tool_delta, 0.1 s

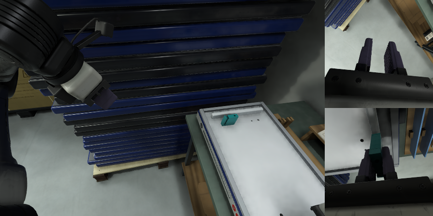R 368 461 24, 1 100 -1, 15 -1 -99, 15. L -131 239 248, 26 92 28, 72 0 -69, 25. Base. Head 44 48. Camera 625, 0 74 67, 100 0 0

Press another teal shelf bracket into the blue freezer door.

R489466513501500500485 L500500500 E500500
